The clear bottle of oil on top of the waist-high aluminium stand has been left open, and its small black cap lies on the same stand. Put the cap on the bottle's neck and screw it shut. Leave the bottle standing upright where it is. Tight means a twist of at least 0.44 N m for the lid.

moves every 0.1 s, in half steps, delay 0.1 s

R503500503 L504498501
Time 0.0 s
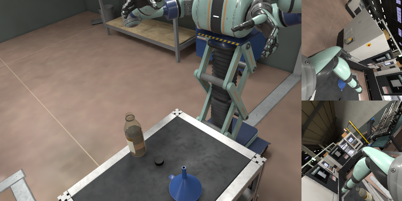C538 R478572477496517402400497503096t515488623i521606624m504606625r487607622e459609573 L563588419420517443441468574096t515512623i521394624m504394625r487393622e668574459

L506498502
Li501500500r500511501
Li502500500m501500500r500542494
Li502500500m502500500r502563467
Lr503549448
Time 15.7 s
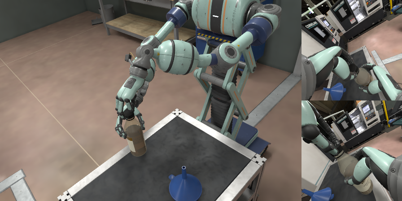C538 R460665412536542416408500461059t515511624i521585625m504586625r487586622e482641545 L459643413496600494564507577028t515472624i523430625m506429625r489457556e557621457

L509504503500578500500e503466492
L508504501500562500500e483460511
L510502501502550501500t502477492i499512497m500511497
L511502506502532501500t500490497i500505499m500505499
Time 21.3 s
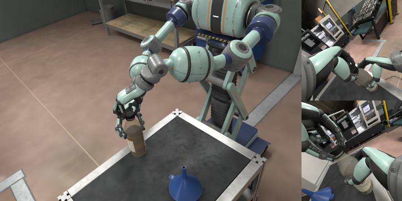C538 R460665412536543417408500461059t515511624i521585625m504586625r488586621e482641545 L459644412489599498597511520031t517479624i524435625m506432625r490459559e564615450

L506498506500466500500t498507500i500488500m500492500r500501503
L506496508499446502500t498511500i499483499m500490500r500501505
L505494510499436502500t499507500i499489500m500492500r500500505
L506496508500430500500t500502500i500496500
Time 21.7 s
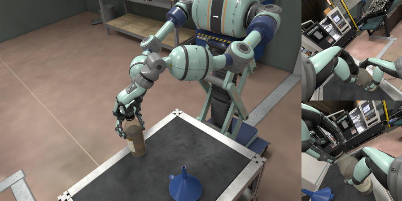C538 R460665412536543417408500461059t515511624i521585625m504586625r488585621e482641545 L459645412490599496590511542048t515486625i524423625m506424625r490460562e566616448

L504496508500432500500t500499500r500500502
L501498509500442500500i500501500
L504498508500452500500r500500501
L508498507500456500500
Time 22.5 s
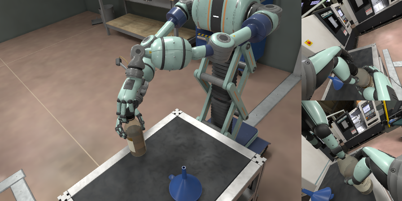C538 R460665412536543417408500461059t515511624i521585625m504586625r488585621e482641545 L459645412497599490530510595054t515488625i524419625m506419625r490460566e551610462

hold
hold
hold
L513498511
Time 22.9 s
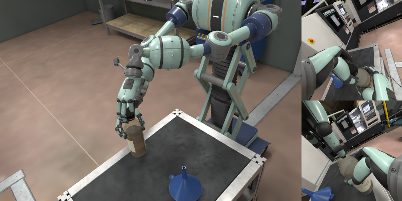C538 R460665412536543417408500461059t515511624i521585625m504586625r488585621e482641545 L459644412497599490528510595054t515488625i524419625m506419625r490460566e550610463

L513498511500500500500
L514498509
hold
hold
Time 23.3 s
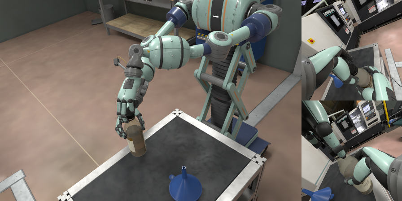C538 R460665412536543417408500461059t515511624i521585625m504586625r488585621e482641545 L459644413497599490528511595054t515488625i524419625m506419625r490460566e551610463

hold
L513498504t500497500i500503500m500503500
L514498503t500495500i500505500m500505500
L513498504t500495500i500505500m500505500
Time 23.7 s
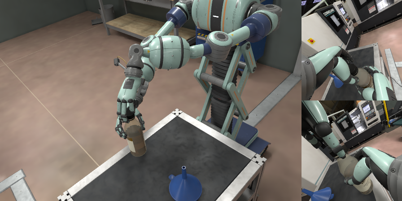C538 R460665412536543417408500461059t515511624i521585625m504586625r488585621e482641545 L459644412498599490528510595052t515487625i524420625m506420625r490460566e551610463

Lt500496500i500505500m500505500
Lt500496500i500505500m500505500
Lt500496500i500505500m500505500
Lt500496500i500505500m500505500
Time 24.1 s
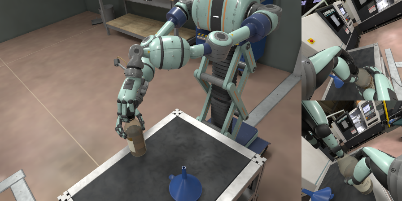C538 R460665412536543417408500461059t515511624i521585625m504586625r488585621e482641545 L459644412497599490528510595040t515481625i524427625m506427625r490460566e550610463

Lt500495500i500505500m500505500
Lt500501500i500505500m500505500
Rt503533493r500495500 Lt500501500i500505500m500505500
Li500506500m500500499
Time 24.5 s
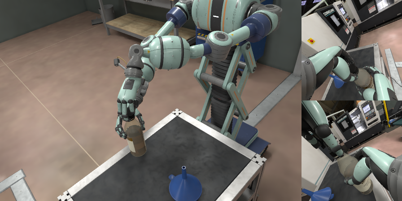C538 R460665412536543417408500461059t515511624i521585625m504586625r488585621e482641545 L459644412497599490528510595032t515479625i524433626m506432626r490460566e550610463

Lt500497499i500501499m500501499
Lt501485497i499505498m500506498r500500499
L512500508500504500500t502476494i498510497m500511496r500500497
L510498508500518500500t501476494i498511497m500512496
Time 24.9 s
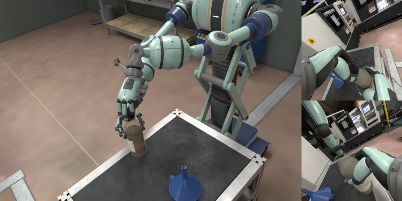C538 R460665412536543417408500461059t515511624i521585625m504586625r487585621e482641545 L459644412497599490528510595030t515479624i524435625m506434625r490460566e550610463

L513498506500534500500r500500497e517502482
Re514490484 L513496504499552502500t501476493i499512496m499512495r500500497e531510466
L511496504499572502500t501474492i498514495m499514494r500500497e536520464
L509498503500582500500t501471491i498515495m499515494r500500497e525518477
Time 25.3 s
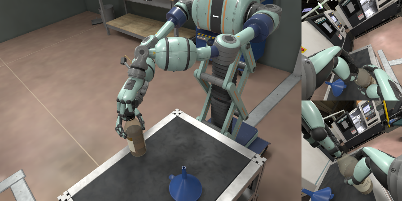C538 R460665412536543417408500461059t515511624i521584625m504585625r487585621e482641545 L459644412495599490551511585028t516477624i524435625m506434625r490460562e558611455

L508498503502578501500t501470490i497515495m500516493r500499497e511504493
L507498504502570501500e492492506
Re511488480 L509496503499562502500r500499498e474490521
L512496502499554502500t500474492i498513496m500514495
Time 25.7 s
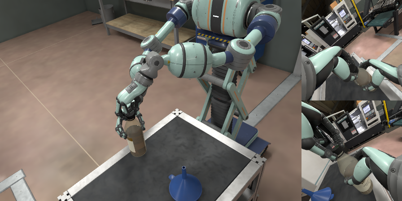C538 R460665411536543417408500461059t515511624i521584625m504585625r488585621e482641545 L459645412491599496590510543027t516477624i523436625m506434625r490459558e566613448

L511496504499534502500t500489498i499506499m500506498r499500500
Lt500500499i501500500m499500500r500500501
L511496510500502500500t500501500i500500499
Li500500499m500499500
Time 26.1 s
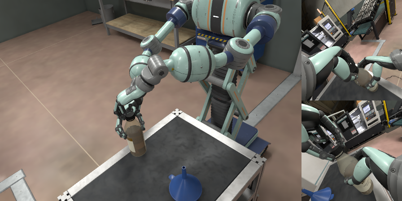C538 R460665411536543417408500461059t515511624i521584625m504585625r488585621e482640545 L459644412489599498598511518030t517478624i524434626m506433626r490459558e565612449

L510496508500498500500t499500500i499500500
L511496506500496500500t499502500i499499500m500498499
L508496507499480502500t499505500i499493500m500493499r500501502
L508496509499458502500t499508500i500488500m500490500r500501505
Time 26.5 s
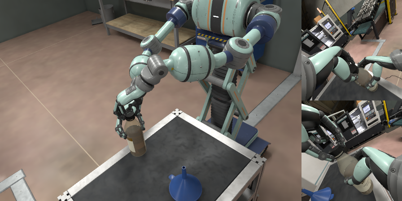C538 R460665412536543417408500461059t516511624i521585625m504585625r488585621e482640545 L459644412490599498598510519033t517479624i524432626m506431625r490459558e565612449

L508498509500444500500t499508500i500486499m501490500r500501506
L506496508500434500500t499504500i500493500r500500505
L503496510499430502500i500498500m500497500r500500503
L503496510499432502500
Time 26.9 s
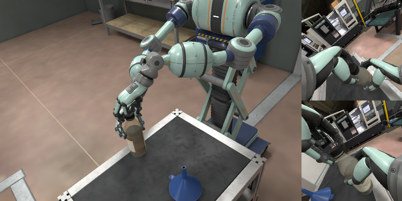C538 R460665412536543417408500461059t516511624i521585625m504585625r487585621e482640545 L460645411492599494582510556054t515488624i523418625m506420625r490460564e566611448

L506498508500438500500r500500501
L506498508500442500500
L508500507501446498500
L510500508501466498500
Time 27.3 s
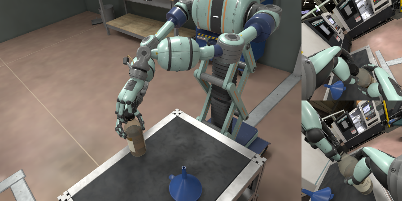C538 R460665412536543417408500461059t516511624i521585625m504585625r487585621e482640545 L459644412495599490546511588054t515488624i523419625m506419625r490460566e558608455

hold
hold
hold
hold
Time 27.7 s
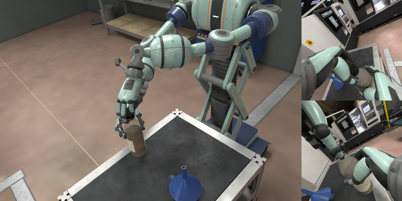C538 R460665412536543417408500461059t515511624i521585625m504585625r487585621e482640545 L459644411497599490532510594054t515488624i523419625m506419625r490460566e552607461

L509498511t500498500i500501500m500501500
L507498511t500495500i500505500m500505500
Lt500495500
Rt501533493 Lt500495500i500505500m500505500
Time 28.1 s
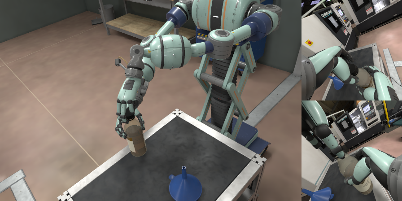C538 R460665412536543417408500461059t516511624i521585625m504585625r487585621e482640545 L459645412497599490532510594048t515485624i523422625m506422625r490460566e552607462

Lt500496500i500505500m500505500
Lt500496500i500505500m500505500
Lt500496500i500505500m500505500
Lt500496500i500505500m500505500
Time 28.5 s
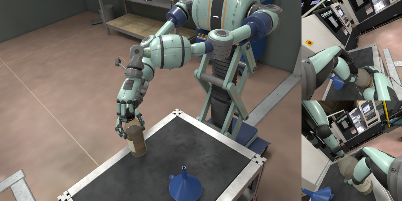C538 R460665412536543417408500461059t515511624i521584625m504585625r487585621e482640545 L459644412497599490532510594038t515480624i523427625m506428625r490460566e552607462

Lt500501500i500505500m500505500
Li500505500m500505500
Li500505500m500499500
Li500505500m500499500
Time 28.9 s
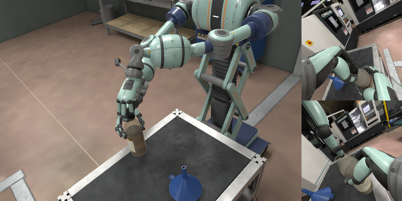C538 R460665412536543417408500461059t515511624i521584625m504585625r487585621e482640545 L459644412497599490532510594032t515481625i523434625m506433626r490460566e552607462

Li500505500
L512498508500502500500t500488498i499505498m500506498r500500499
L510498508499520502500t501480496i499508497m500510497r500500497
L511498506499544502500t501485497i499506498m500507498
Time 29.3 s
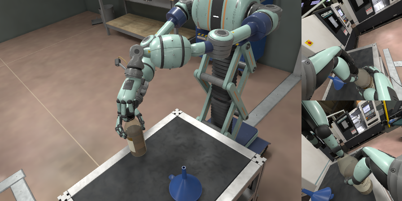C538 R460665412536543417408500461059t515511624i521584625m504585625r487585621e482640545 L458644412497599490535511593029t515479624i524436625m506434625r490460565e554608459

L511498504500566500500t501483496i499508497m500507497r500500497
L511498504500578500500t500480495i498510496m500509496r500500497e529518472
Re514490484 L511496504502578501500t500478494i498512496m500511496e518510485
L509496505502572501500t500475493i498514496m499512496r500500497e499508504
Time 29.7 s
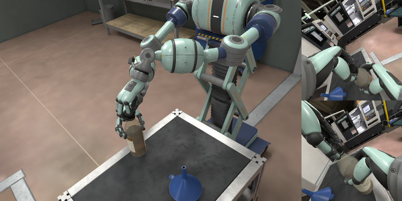C538 R460665412536543417408500461059t515511624i521584625m504585625r487585621e482640545 L459645412493599492570510570028t517478624i524436625m506434625r490460562e563610450

L507496504499566502500t500472491i498515495m499513495e479508518
L509496503499558502500t501471490i498516494m499514494r500499497e462502531
L511496506499540502500t500485497i499508498m500507498r500500499
L510496508499518502500t500501500i500499500m501500500r500500502
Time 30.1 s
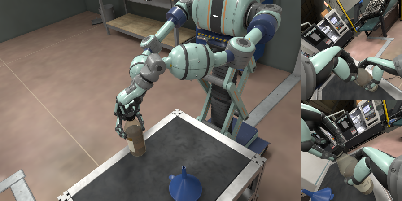C538 R460665411536543417408500461059t515511624i521585625m504585625r487585621e482640545 L459645412490599498596510524027t517477624i524437625m505434625r490459558e565611449

Lm501499500
Lt499500500i499499500
Lt499500500i499499500m500499500
L512496508500498500500t499501500m500499500
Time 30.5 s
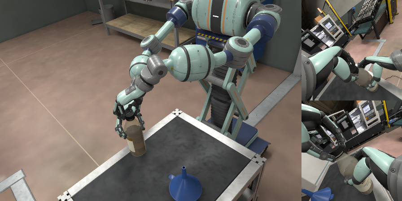C538 R460665412536543417408500461059t515511624i521585625m504585625r487585621e482640545 L459645412490599498597511520031t518480624i524435625m506433625r490459560e565611449

L510496508500486500500t498504500i500495500m500495500
L508496507499464502500t498508500i500487500m500490500r500501503
L508496509499448502500t498509500i500485499m500488500r500501504
L506496508500438500500t499505500i500491500r500500504
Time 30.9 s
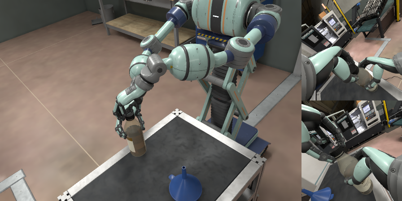C538 R460665412536543417408500461059t515511624i521584625m504585625r487585621e482640545 L459645412490599497594511533041t516484624i524428626m506427625r490460561e566611448

L504496508500432500500t499501500
L503498510500434500500t500499500r500500502
L506498508500440500500
L506498506500446500500t500499500r500500501
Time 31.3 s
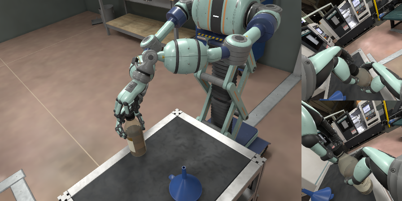C538 R460665412536543417408500461059t515511624i521584625m504585625r487585621e482640545 L459645412493599492567511573055t515488624i524419626m506419625r490460565e563608451

L508500507500448500500
L509500510500456500500
L509498510498478499500
L512498508498494499500
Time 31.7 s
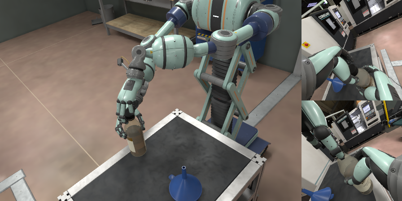C538 R460665412536543417408500461059t515511624i521584625m504585625r487585621e482640545 L459645412496599490534510593054t515487624i523419626m506419625r490460566e553607460

hold
hold
L512500508500498500500t500497500i500503500m500503500
L512500508500496500500t500495500i500505500m500505500
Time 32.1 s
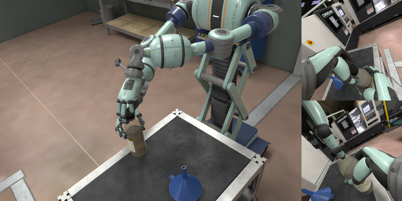C538 R460665412536543417408500461059t515511624i521584625m504585625r487585621e482640545 L459645411497599489531511594054t515487624i523419626m506419625r490460566e552606461

L512498508i500505500m500505500
Lt500496500i500506500m500505500
Lt500496500i500506500m500505500
Lt500496500i500506500m500505500
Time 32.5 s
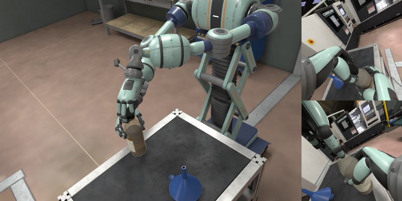C538 R460665412536543417408500461059t515511624i521584625m504585625r487585621e482640545 L459645411498599489529511595043t515483624i523425626m506425625r490460566e551606462

Lt500496500i500506500m500505500
Lt500501500i500506500m500505500
Lt500501500i500506500m500505500
Li500506500m500505500
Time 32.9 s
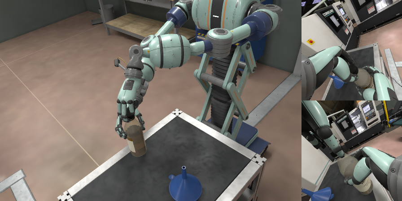C538 R460665412536543417408500461059t515511624i521585625m504585625r487585621e482640545 L459645412497599489530511595033t515480625i524433626m506431625r490460566e551606462

Li500506500m500501500
Lt500492499i500503499m500502499
Lt501479496i499508497m499508497r500499498
Lt502475494i498510496m499510496r500500497
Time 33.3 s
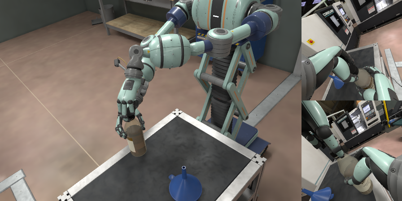C538 R460665412536543417408500461059t515511624i521584625m504585625r487585621e482640545 L459645411497599489529511595030t515480625i524437626m506434625r490460566e551606462

Li498511496m500510496r500500497
Lt502476494i498514496m500512496r500500497
Lt502476493m500513495r500500497
Lt502475493i498514495r500500497
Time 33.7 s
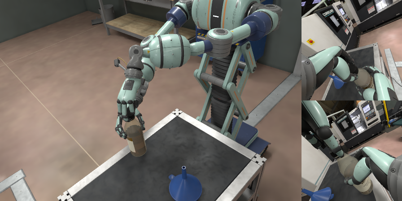C538 R460665412536543417408500461059t515511624i521584625m504585625r487585621e482640545 L459645411498599489529511595028t515478624i524437626m506435625r490460562e551606462

Lt502474493i497514495r500500497
Lt502473492r500499497
L512498508500500500500
Lt502472492m499513495r500499498
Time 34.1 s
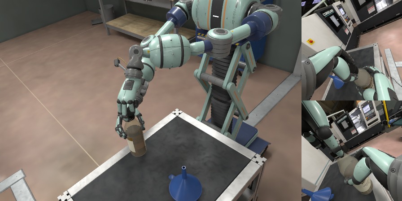C538 R460665412536543417408500461059t515511624i521584625m504585625r487585621e482640545 L459645411498599490529511595027t515479624i524438626m506435625r490459558e551606463

Li498515495
Lt503471491m500514494r500499499
Lt503470490i497515494m500514494r500499499
hold
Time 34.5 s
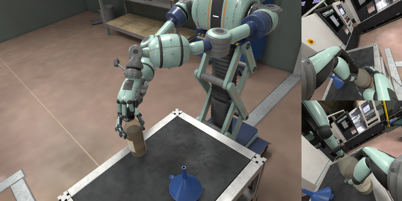C538 R460665412536543417408500461059t515511624i521585625m504585625r487585621e482640545 L459645411498599490529511595027t515479625i525438626m506435625r490458556e551606463

Lt503469490i497516494
hold
L514498509500502500500t503468490m499515494
L512498508499518502500t503467489i496517494
